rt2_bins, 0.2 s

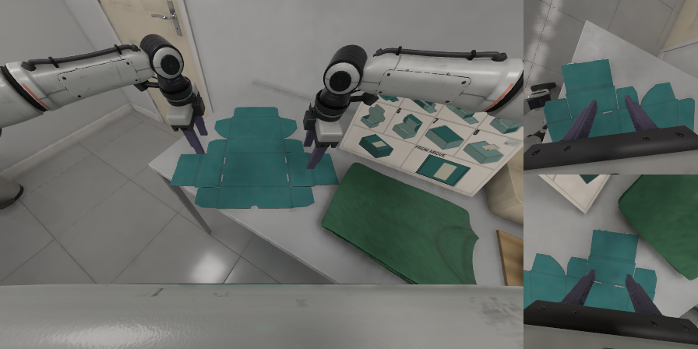R 507 -146 90, 14 0 -99, -99 0 -14, 71. L 565 198 89, 14 1 -99, 99 1 14, 65. Base. Head 0 54. Camera 143 0 489, 58 0 -81, 0 -100 0

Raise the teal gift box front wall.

0 127 128 103 128 128 130 193 126 127 103 129 128 128 204 128 128 128 128 128
